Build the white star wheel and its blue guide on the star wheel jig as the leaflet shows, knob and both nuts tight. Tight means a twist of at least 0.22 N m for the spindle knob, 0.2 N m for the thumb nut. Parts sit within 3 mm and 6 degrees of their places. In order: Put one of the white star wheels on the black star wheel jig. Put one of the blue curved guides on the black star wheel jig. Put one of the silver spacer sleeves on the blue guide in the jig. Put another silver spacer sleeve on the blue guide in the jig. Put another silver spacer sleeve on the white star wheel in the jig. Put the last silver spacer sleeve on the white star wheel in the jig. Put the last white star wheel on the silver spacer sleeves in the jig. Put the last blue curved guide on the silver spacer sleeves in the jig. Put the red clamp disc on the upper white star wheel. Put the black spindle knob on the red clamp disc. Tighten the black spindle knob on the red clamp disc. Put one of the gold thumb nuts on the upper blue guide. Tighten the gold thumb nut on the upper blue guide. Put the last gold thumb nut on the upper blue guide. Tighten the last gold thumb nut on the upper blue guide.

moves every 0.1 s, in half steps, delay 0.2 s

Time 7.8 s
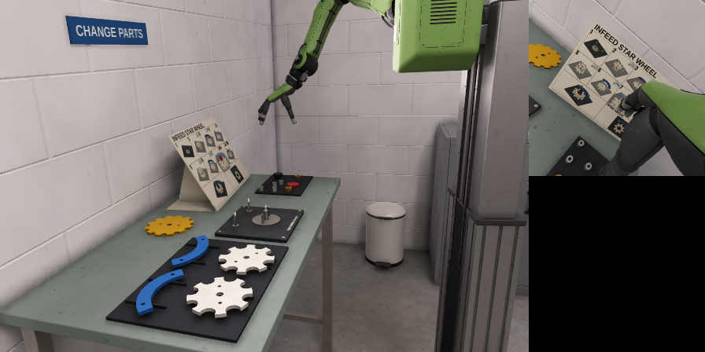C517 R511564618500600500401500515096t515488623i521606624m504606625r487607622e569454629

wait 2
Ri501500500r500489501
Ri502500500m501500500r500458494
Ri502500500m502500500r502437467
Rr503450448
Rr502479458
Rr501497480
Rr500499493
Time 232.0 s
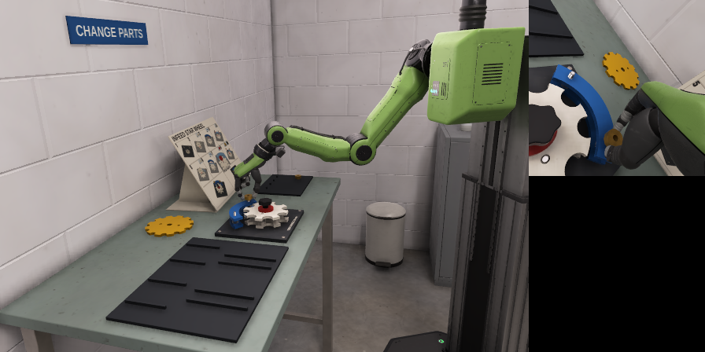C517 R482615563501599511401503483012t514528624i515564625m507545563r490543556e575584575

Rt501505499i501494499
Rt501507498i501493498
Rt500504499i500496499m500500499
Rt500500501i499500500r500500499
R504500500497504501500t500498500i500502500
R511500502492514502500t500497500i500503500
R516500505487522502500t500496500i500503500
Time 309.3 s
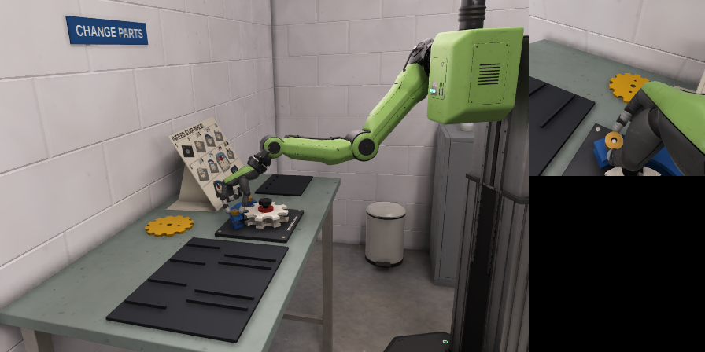C517 R473615535491591460402500522015t509526624i516565626m507545563r489543556e573578563

Rt503498501m499499507
Rm499500505r500500504
Rt501501500
R500498500r500500502
R500486500m500500501
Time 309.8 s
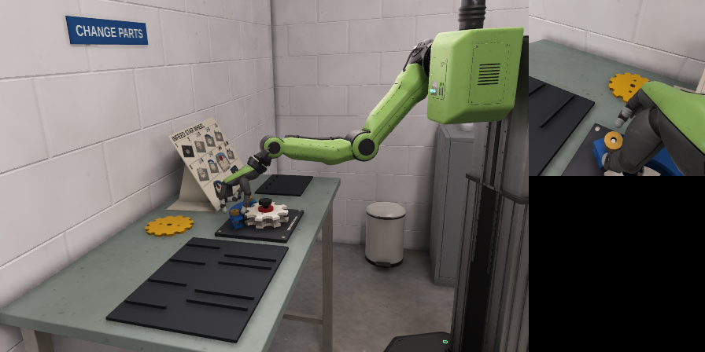C517 R473616535491591460402500522025t514519625i515574626m506543572r490540564e573578563

R500464500
R502440501
R504422500
R520412498500498500500
R539408497498496499500
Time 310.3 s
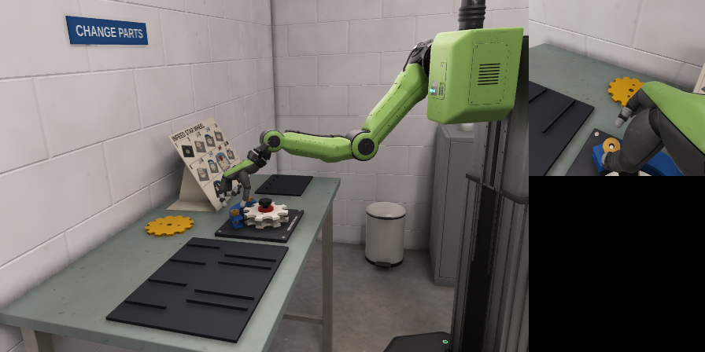C517 R473609535491591460402500522025t514519624i516575626m506543574r490540566e573577563

R564428500498496499500
R587462506498496499500
R593490510
R584498511500496500500
R558500508
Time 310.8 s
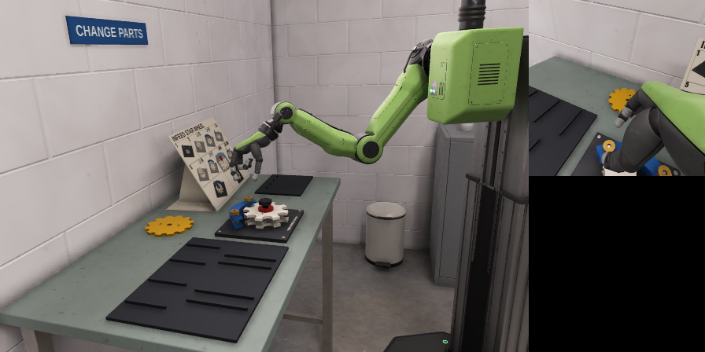C517 R485590536492591458402500519025t514519624i516575626m506543574r490540566e578581561

R528502504
R507502500499500497500
hold
hold
hold
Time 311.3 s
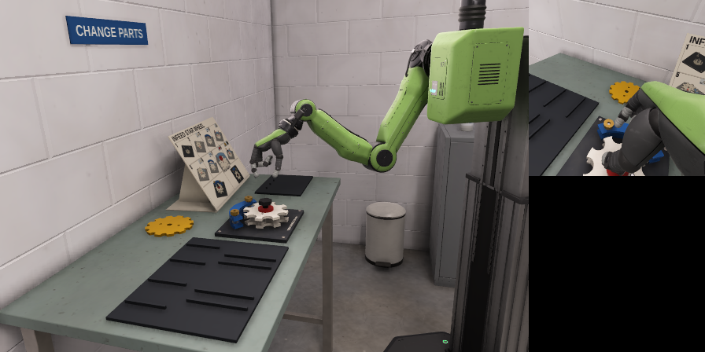C517 R498590538492590458402500518025t514519624i516575626m506543574r490540566e586587561

hold
hold
hold
hold
hold
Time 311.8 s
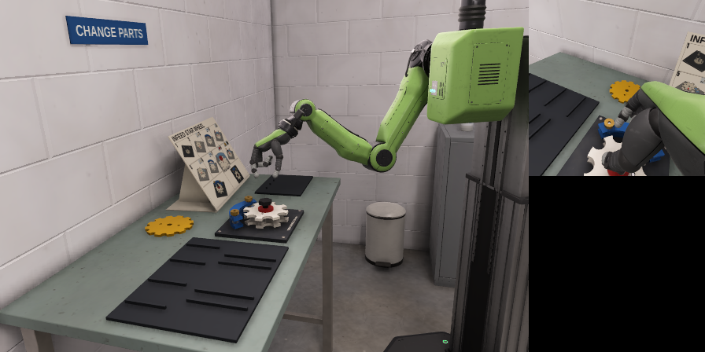C517 R498590538493590458402501518025t514519624i516575626m506543574r490540566e586587561

hold
hold
hold
hold
hold
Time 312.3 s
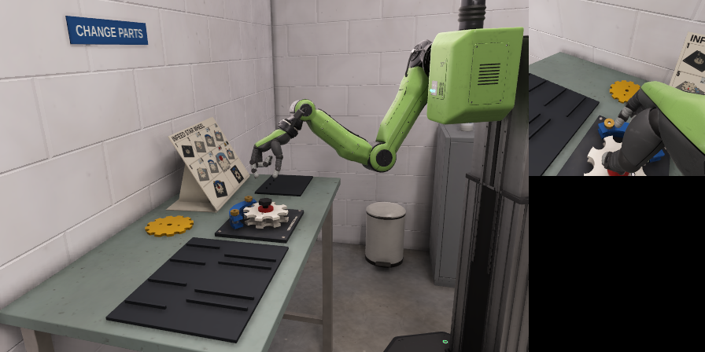C517 R498590538493590458402501518025t514519624i516575626m506543574r490540566e586587561

done
